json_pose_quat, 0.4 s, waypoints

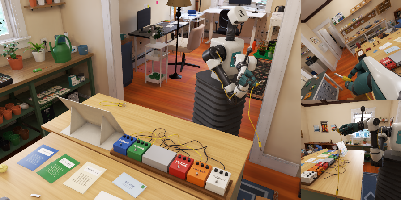R 489 -299 465, 93 8 -36, 8 -100 0, 1, tips 16 34 125, 16 58 125, 7 44 64, -10 42 57, -21 41 52. Base. Camera 1299 -1405 1051, -76 43 -48, 49 87 0
{"arm": {"position": [0.489, -0.299, 0.465], "rotation": [0.022, -0.824, -0.036, -0.565], "gripper": 0.001, "thumb": [0.016, 0.034, 0.125], "index": [0.016, 0.058, 0.125], "middle": [0.007, 0.044, 0.064], "ring": [-0.010, 0.042, 0.057], "little": [-0.021, 0.041, 0.052]}, "base": [0.000, 0.000, 0.000]}

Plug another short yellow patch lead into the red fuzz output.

{"arm": {"position": [0.489, -0.299, 0.466], "rotation": [0.022, -0.824, -0.037, -0.566], "gripper": 0.000, "thumb": [0.017, 0.043, 0.122], "index": [0.017, 0.048, 0.123], "ring": [-0.010, 0.043, 0.056], "little": [-0.022, 0.041, 0.052]}}
